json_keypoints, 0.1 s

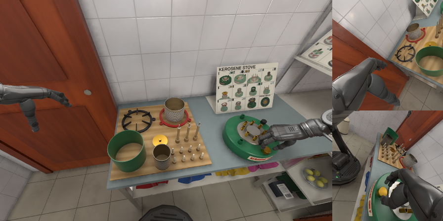R 396 -424 115, 1 7 -100, 13 99 7, 35, tips 16 22 124, 23 73 125, 6 72 125, -10 40 65, -22 40 59. L 332 415 314, 1 0 -100, -97 26 -1, 96, tips 15 12 123, 21 -106 124, 4 -106 125, -13 -107 122, -28 -104 102. Base. Head 5 45. Camera 71 7 632, 70 6 -71, 9 -100 0
{"right": {"points": [394.4, -432.1, 235.2, 392.3, -451.4, 113.5, 399.3, -396.5, 117.3], "thumb": [15.6, 21.7, 123.9], "index": [23.1, 72.6, 125.1], "middle": [5.9, 71.8, 124.5], "ring": [-9.9, 40.3, 65.4], "little": [-21.5, 39.5, 58.9]}, "left": {"points": [331.1, 415.2, 433.5, 275.8, 430.2, 313.2, 387.9, 400.4, 313.8], "thumb": [15.0, 12.0, 123.1], "index": [21.1, -105.7, 124.2], "middle": [4.0, -106.2, 125.3], "ring": [-12.5, -106.9, 121.5], "little": [-28.1, -104.4, 102.2]}, "base": [0.0, 0.0, 0.000], "head": [0.087, 0.787]}

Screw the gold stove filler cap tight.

{"right": {"points": [395.1, -431.6, 231.2, 392.5, -453.6, 109.4, 400.2, -393.3, 113.6], "thumb": [14.7, 18.5, 124.7], "index": [24.0, 75.7, 125.9], "middle": [5.9, 75.6, 125.2], "ring": [-9.9, 40.4, 65.6], "little": [-21.5, 39.5, 59.6]}, "left": {"points": [331.3, 415.5, 433.4, 276.0, 430.4, 313.0, 388.1, 400.6, 313.7], "index": [21.1, -105.6, 124.2]}}
